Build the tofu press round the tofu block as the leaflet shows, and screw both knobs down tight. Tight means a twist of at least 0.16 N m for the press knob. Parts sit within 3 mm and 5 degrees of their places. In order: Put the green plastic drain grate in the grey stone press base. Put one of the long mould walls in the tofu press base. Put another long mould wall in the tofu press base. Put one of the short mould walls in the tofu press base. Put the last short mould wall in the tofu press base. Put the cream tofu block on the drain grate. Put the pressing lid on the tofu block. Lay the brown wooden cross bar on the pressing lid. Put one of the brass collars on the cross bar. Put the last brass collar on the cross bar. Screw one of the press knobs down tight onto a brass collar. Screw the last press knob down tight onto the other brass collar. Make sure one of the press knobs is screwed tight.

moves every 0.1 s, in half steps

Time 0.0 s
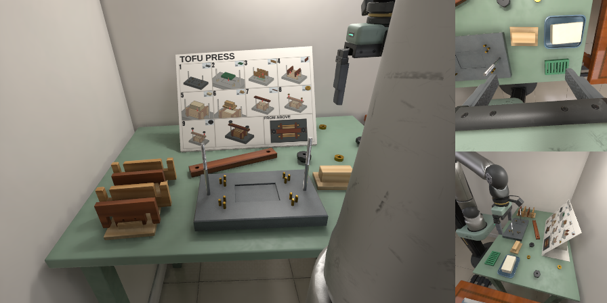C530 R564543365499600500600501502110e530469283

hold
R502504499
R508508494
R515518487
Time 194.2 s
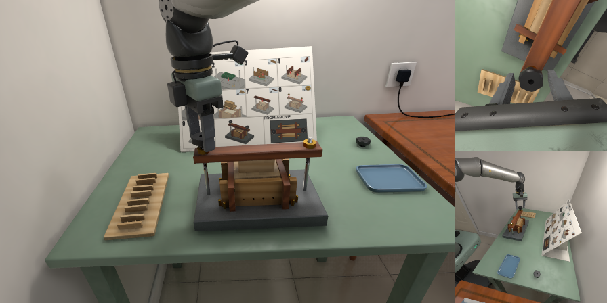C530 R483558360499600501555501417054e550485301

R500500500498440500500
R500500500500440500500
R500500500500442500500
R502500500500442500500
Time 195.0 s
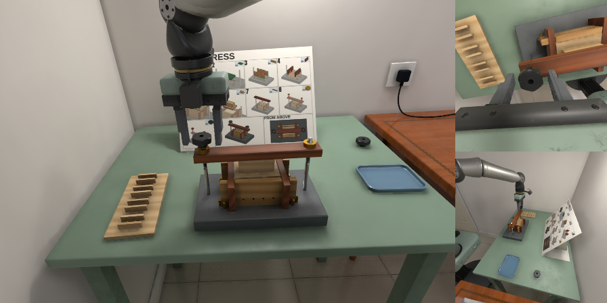C530 R484557360499600500600501495054e553485305

R500500500498440500500
R500500500500442500500
R500500500500442500500
R500500500500440500500
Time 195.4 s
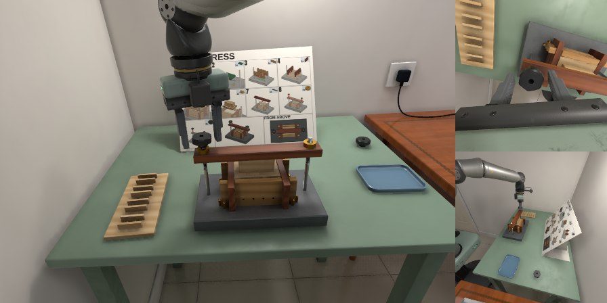C530 R484557361499600499592501540054e554486307

R500500500500440500500
R500500500500440500500
R500502500500440500500
R500500500500440500500
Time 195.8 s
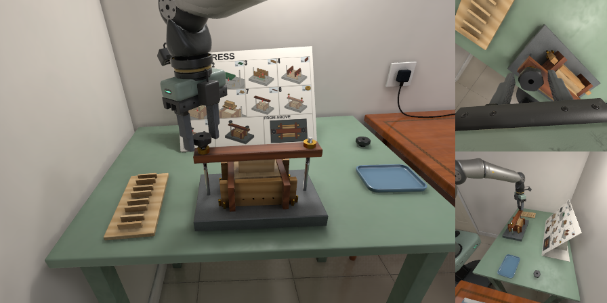C530 R484557361500600499564501577054e556486309

R500500500500442500500
R500500500500448500500
R500500498500468500500
hold
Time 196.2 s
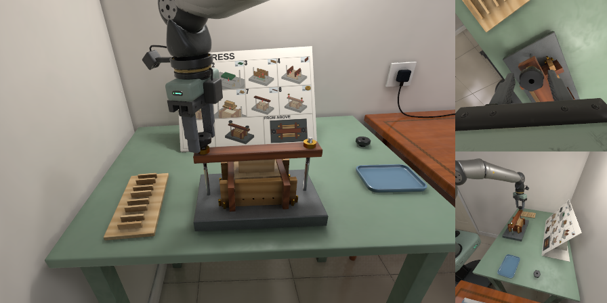C530 R484558361500600499537501593054e557486311

hold
R500500502
hold
hold
hold
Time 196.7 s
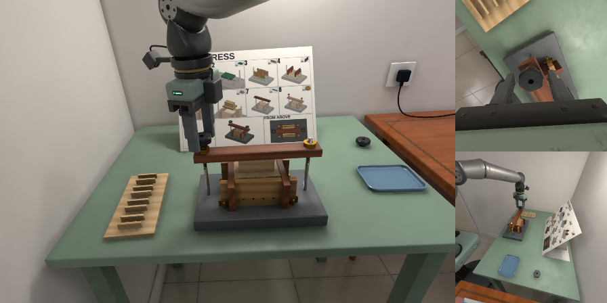C530 R484558361500600499537501593054e557486311

R500500500500500500496
hold
R500500500500500500496
hold
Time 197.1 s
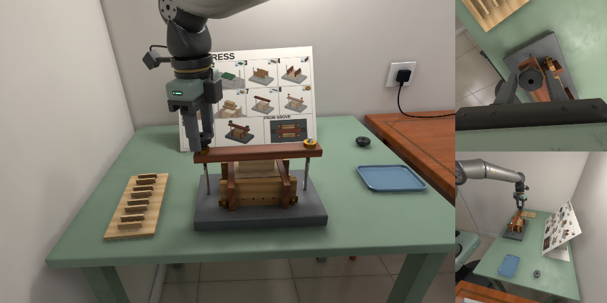C530 R484558361500600499537501593046e557486311

R500500500500500500496
hold
R500500500500500500496
hold
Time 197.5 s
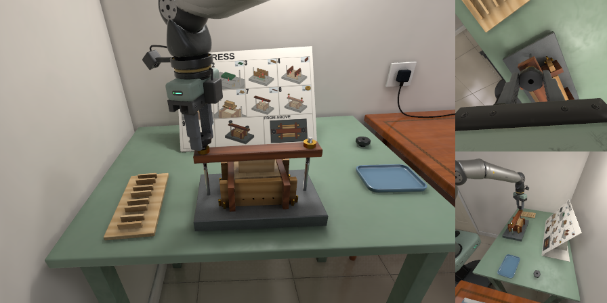C530 R484558361500600499537501593038e557486311

R500500500500500500496
hold
R500500500500500500496
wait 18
R500500500500508500500
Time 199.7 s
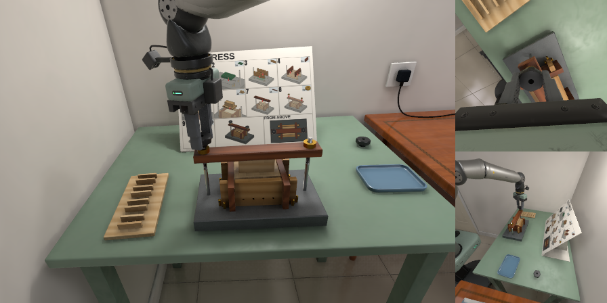C530 R484558361500600499537501593035e557486311

R500500500500536500500
R500500500500564500500
R500500500500570500500
R500500500500552500500
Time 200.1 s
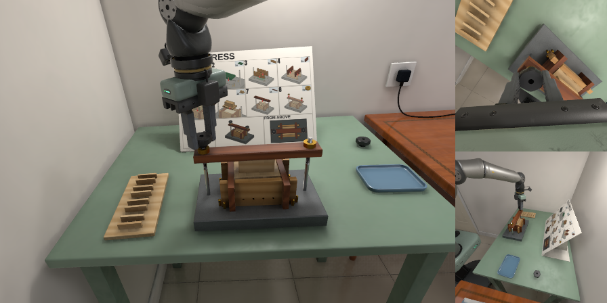C530 R484558361500600499574501568035e556486309

R500500500500534500500
R500500500500528500500
R500500500500526500500
R500500500500526500500
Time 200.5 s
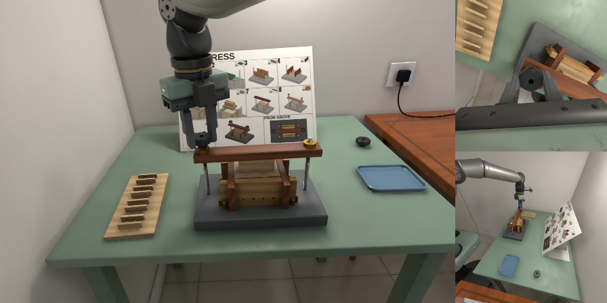C530 R484558361499600499585501552035e555486308

R500500500500526500500
R500500500500524500500
R500500500500524500500
R500500500500526500500
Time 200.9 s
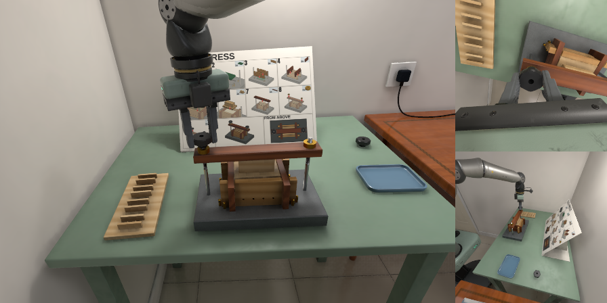C530 R484558360499600499595501532035e554486307

R500500500500526500500
R500500500500526500500
R500500500500526500500
R500500500500526500500
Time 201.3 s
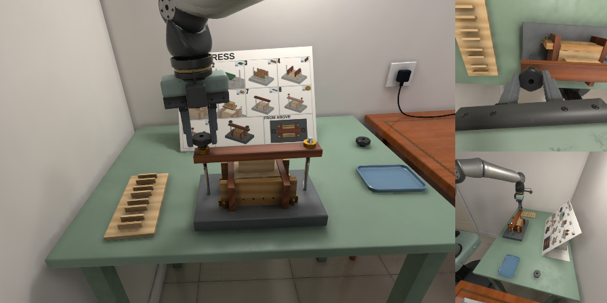C530 R484558360499600499599501513035e554486306

R500500500500526500500
R500500500500524500500
R500500500500524500500
R500500500500526500500
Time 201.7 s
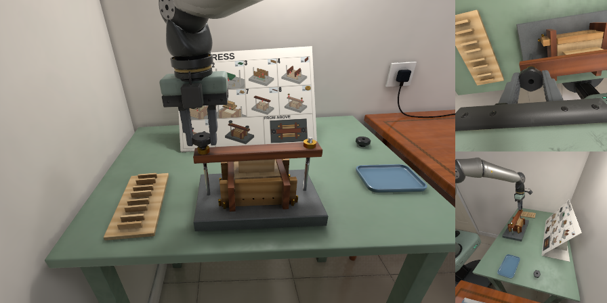C530 R484558360499600499600501493035e553486305

R500500500500532500500
R500500500500550500500
R500500500500568500500
R500500500500576500500
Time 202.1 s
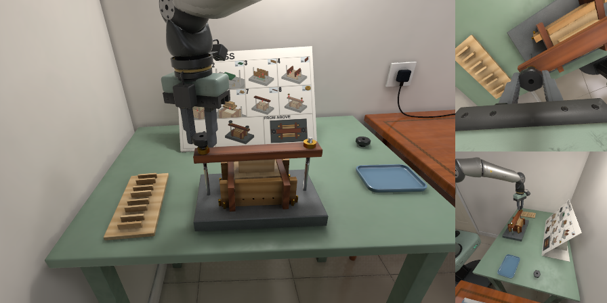C530 R484558360499600500588501452035e552485304

R500500500500578500500
R500500500500576500500
R500500500500576500500
R500500500500578498500
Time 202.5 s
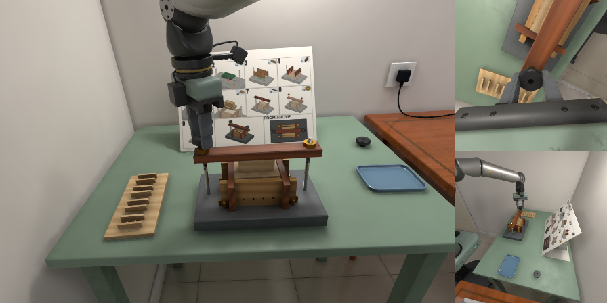C530 R483558360499600501552501415035e550485301

R500500500500578498500
R500500500500578500500
R500500500500576500500
R500500500500576498500
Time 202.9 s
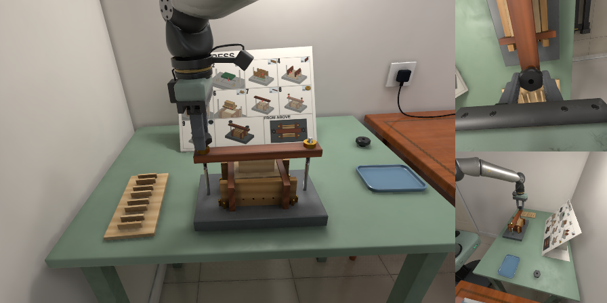C530 R483558360500600501488501401035e548485299

R500500500500570500500
R500500500500542500500
hold
hold
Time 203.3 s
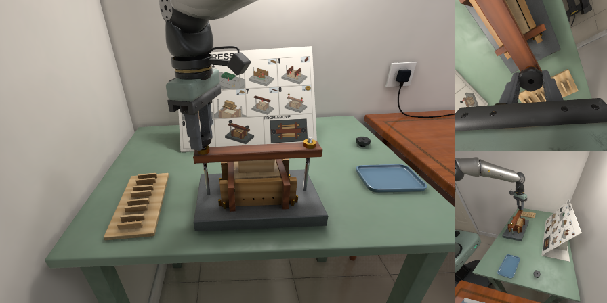C530 R483558360500600501463501407035e547486298

R500500500500500500519
hold
hold
hold
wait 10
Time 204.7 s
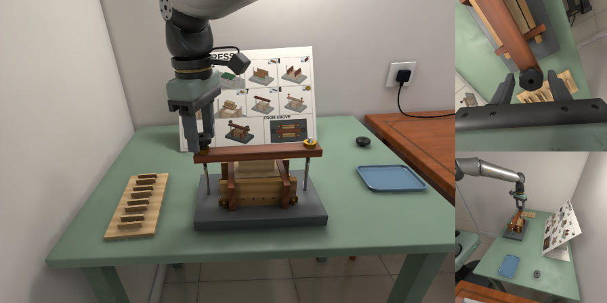C530 R483558360500600501463501407054e547486298

R500500500500494500500
R500500500500472500500
R500500500500450500500
R500500500500442500500
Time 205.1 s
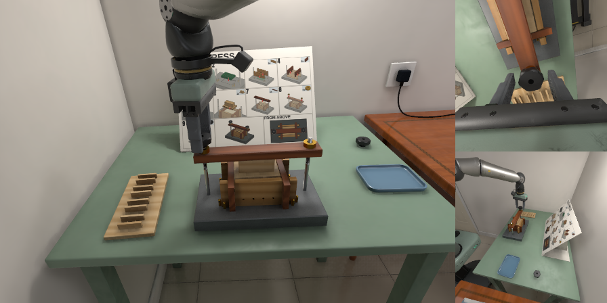C530 R483558360500600501488501401054e547485299

R500500500500440500500
R500500500500440500500
R502500500500440500500
R502500500500440500500
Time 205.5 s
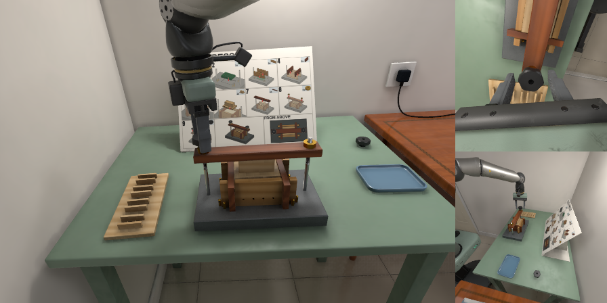C530 R483558360499600501534501406054e549485300

R500500500500440500500
R500500500498440500500
R500500500498442500500
R500500500500440500500
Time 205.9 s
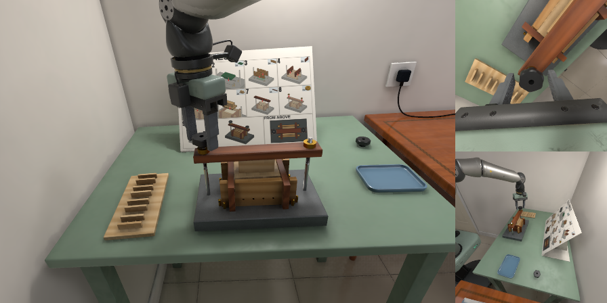C530 R483558360499600500573501431054e550486302

R500500500500440500500
R500500500500440500500
R502500500500440500500
R500500498500442500500
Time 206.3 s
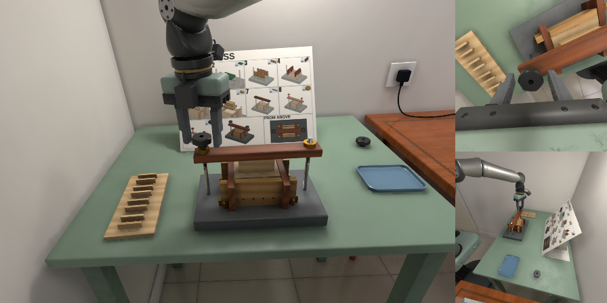C530 R484558360499600500596501472054e552485304

R500500500500442500500
R500500500498440500500
R500500500498440500500
R500500500500440500500
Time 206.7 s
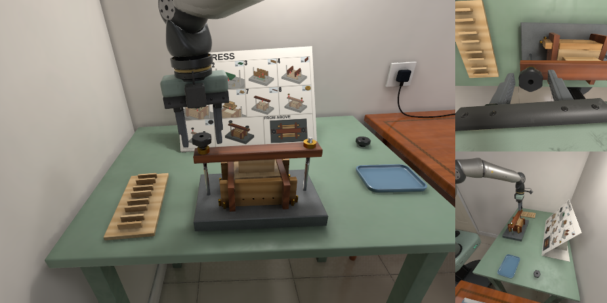C530 R484558360500600499598501517054e553486306

R499500498500440500500
R500500500500440500500
R500500500500440500500
R500500500500442500500
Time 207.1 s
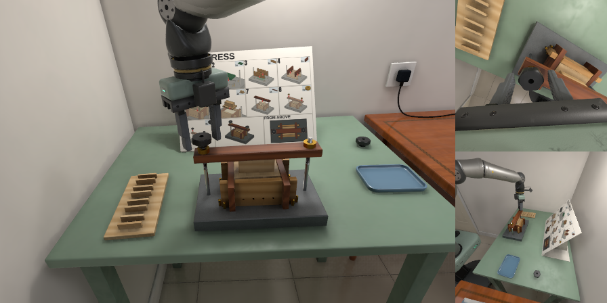C530 R484557361500600499580501560054e555486308

R500502500500442500500
R501502502500440500500
R501500502500440500500
R500498500500446500500
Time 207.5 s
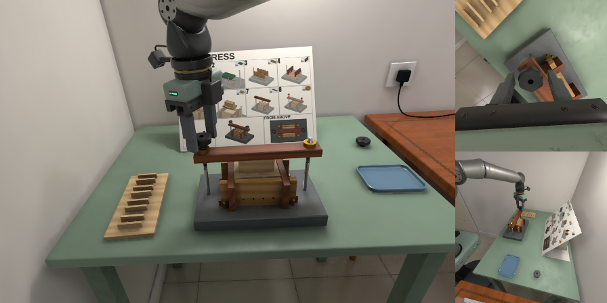C530 R484558361500600499545501589054e557486310

R500500500500468500500
R498500500
hold
hold
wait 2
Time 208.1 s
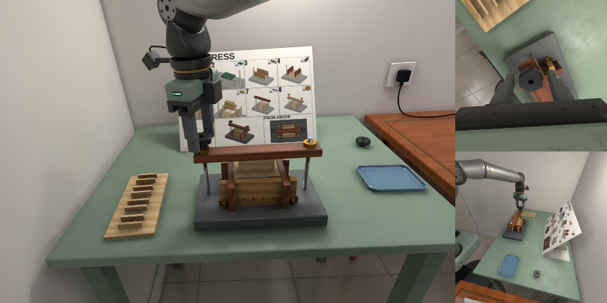C530 R484558361501600499537501593054e557486310

hold
R500500500500500500496
hold
R500500500500500500496
hold
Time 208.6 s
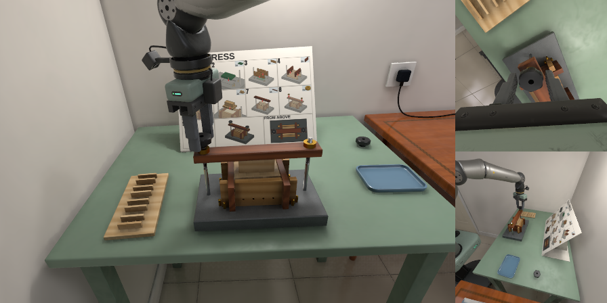C530 R484558361501600499537501593046e557486310

R500500500500500500496
hold
R500500500500500500496
hold
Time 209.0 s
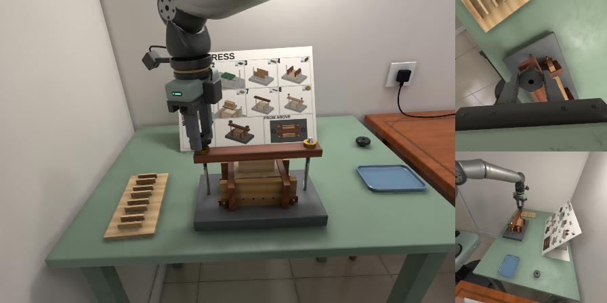C530 R484558361501600499537501593038e557486310

R500500500500500500496
hold
R500500500500500500496
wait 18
R500500500500508500500
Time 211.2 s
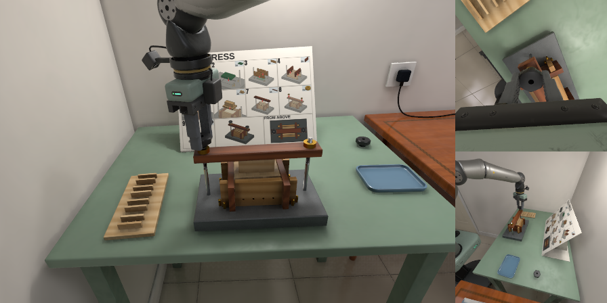C530 R484558361501600499537501593035e557486310

R500500500500536500500
R500500500500564500500
R500500500500570500500
R500500500500554500500
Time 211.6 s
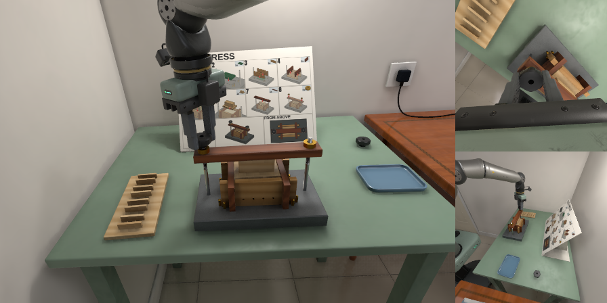C530 R484558361500600499571501571035e555486309

R500500500500534500500
R500500500500526500500
R500500500500526500500
R500500500500526500500
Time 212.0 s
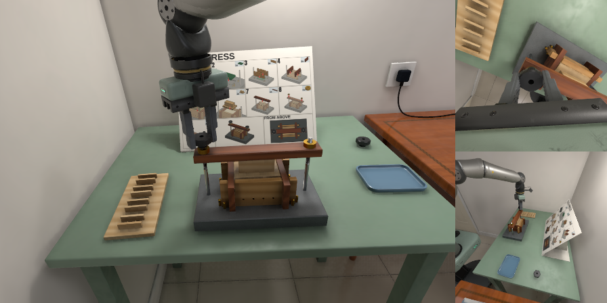C530 R484558361500600499585501552035e555486308

R500500500500526500500
R500500500500526500500
R500500500500524500500
R500500500500524500500
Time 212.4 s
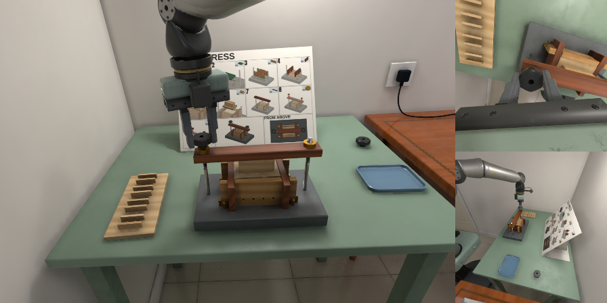C530 R484558361500600499594501534035e554486307

R500500500500526500500
R500500500500526500500
R500500500500526500500
R502500500500526500500
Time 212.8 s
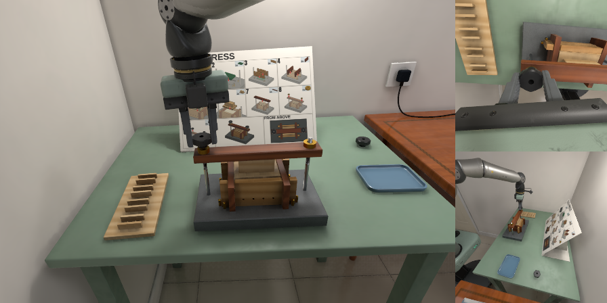C530 R484558360499600499599501515035e553486306

R502500500500526500500
R500500500500524500500
R500500500500526500500
R500500500500526500500
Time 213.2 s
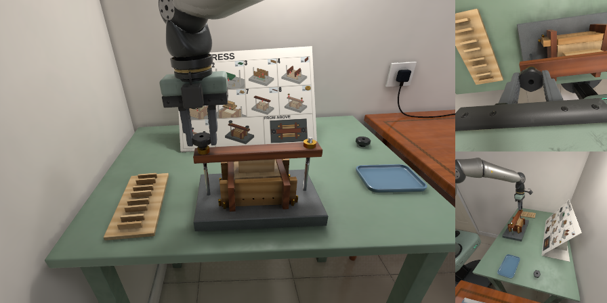C530 R484558360499600499600501495035e553486305

R500500500500530500500
R502500500500550500500
R502500500500568500500
R500500500500576500500
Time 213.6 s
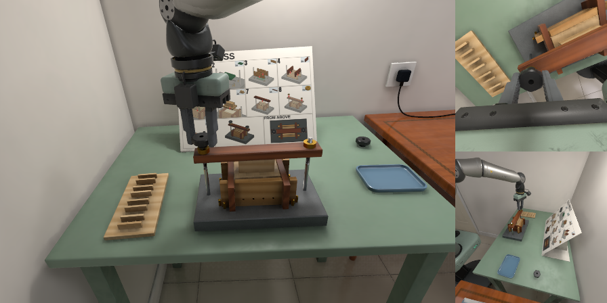C530 R484558360499600499591501459035e552485304

R500500500500578498500
R500500500500576498500
R500500500500576500500
R500500500500578500500
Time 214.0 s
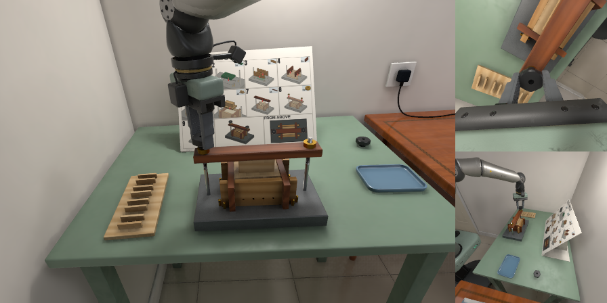C530 R483558360499600500552501415035e550485302

R500500500500578498500
R500500500500576498500
R500500500500576500500
R500500500500578500500
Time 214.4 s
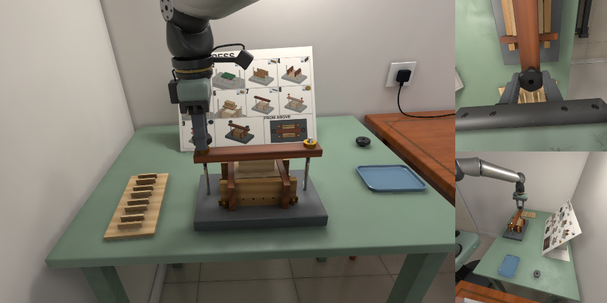C530 R483558360499600501495501400035e548485299

R500500500500570498500
R500500500500540500500
R500500500500514500500
hold
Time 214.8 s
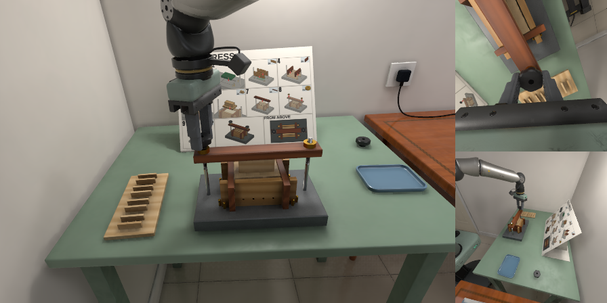C530 R483558360500600501463501407035e547486298

hold
R500500500500500500519
hold
hold
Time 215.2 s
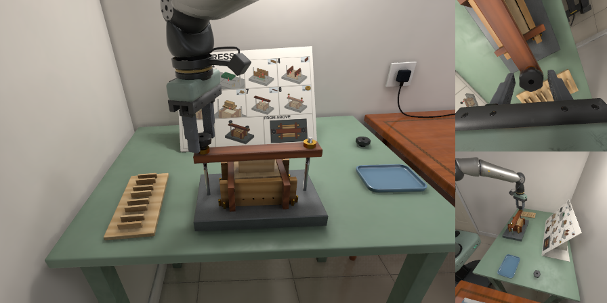C530 R483558360500600501462501408053e547486298

hold
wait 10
R500500500500494500500
R500500500500472500500
R500500500500450500500
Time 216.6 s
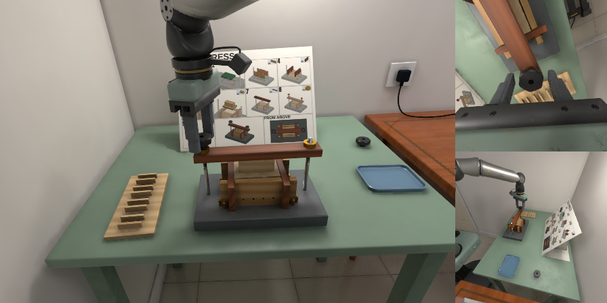C530 R483558360500600501471501404054e547486298

R500500500500442500500
R500500500500440500500
R500500500500440500500
R502500500500440500500
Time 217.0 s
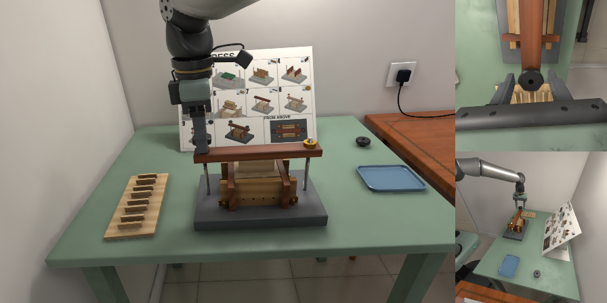C530 R483558360500600501516501401054e548485300

R500500500500440500500
R500500500498440500500
R500500500498440500500
R500500500500442500500
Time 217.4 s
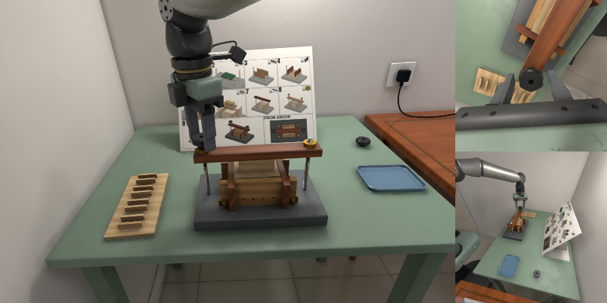C530 R483558360500600500559500420054e550486302

R500500500500442500500
R500500500500440500500
R500500500500440500500
R500500500500440500500
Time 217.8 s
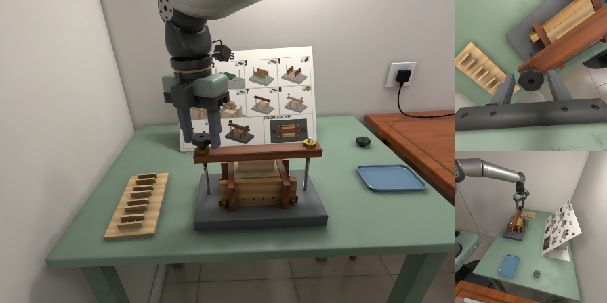C530 R484558360500600500589500455054e551486304

R500500500500440500500
R500500500500440500500
R502500500500442500500
R500500500498440500500
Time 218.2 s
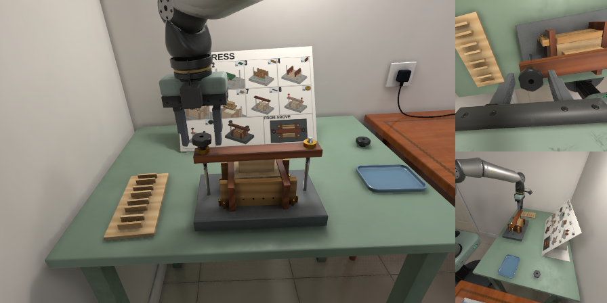C530 R484558360500600500600500499054e553486305

R500500500498440500500
R500502500500442500500
R500500500500442500500
R500500500500440500500
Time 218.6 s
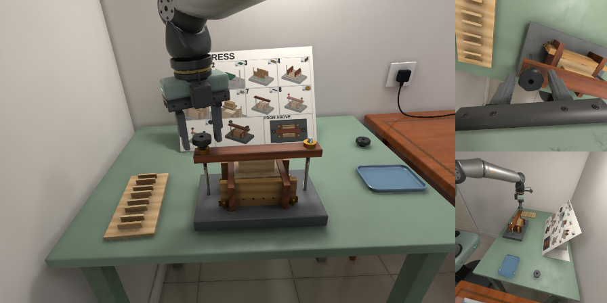C530 R484558361500600499590500544054e554486307

R500500500500440500500
R500500500500440500500
R500500500500440500500
R500500502500440500500
